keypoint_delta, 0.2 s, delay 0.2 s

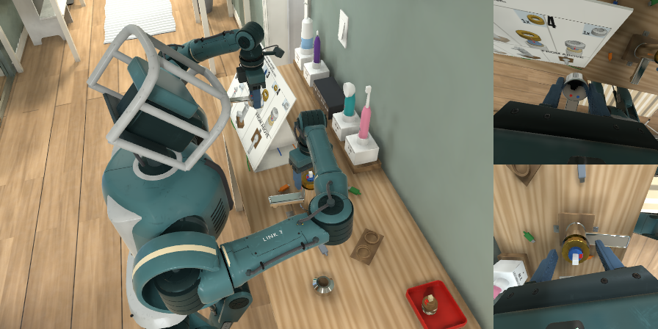R 101 919 828, 0 100 1, -88 1 -47, 72. L -44 798 1052, -1 100 0, 22 0 -98, 44. Base. Camera 1062, -6 71 70, 100 9 0

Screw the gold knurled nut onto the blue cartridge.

R500500500497500507505500493 L500500500498499510502499490 B500500500
